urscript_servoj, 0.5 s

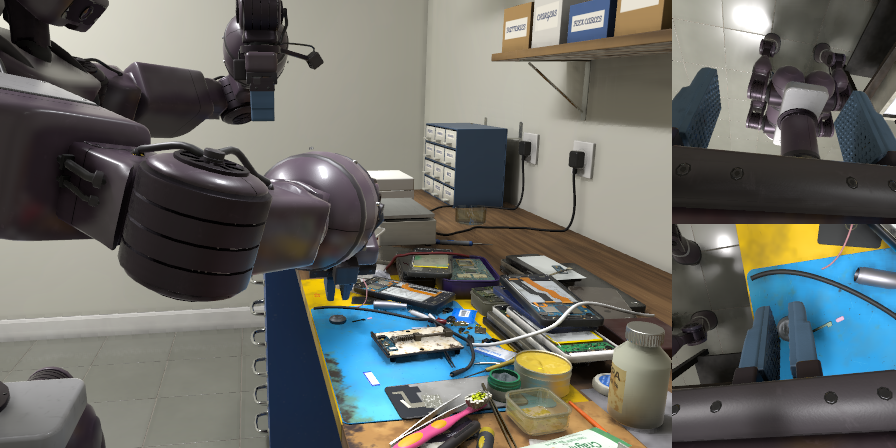R joints 86 63 -63 110 89 -58 150, 653 -89 56, -1 50 -86, 100 3 0, 11. L joints 98 65 -34 128 104 -115 87, 555 165 303, 0 0 -100, 0 -100 0, 94. Torso joints 105. Camera 529 -917 346, 14 96 -23, 99 -15 0
servoj([1.5004, 1.0972, -1.1039, 1.9181, 1.5492, -1.0094, 2.6127]) # right
rq_move(224) # right
servoj([1.7107, 1.1324, -0.5876, 2.2323, 1.8167, -2.0098, 1.5158]) # left
rq_move(0) # left
set_torso([0.105])

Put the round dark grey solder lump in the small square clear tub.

servoj([1.5059, 1.0404, -1.1033, 1.8065, 1.7081, -1.1420, 2.1714]) # right
rq_move(131) # right
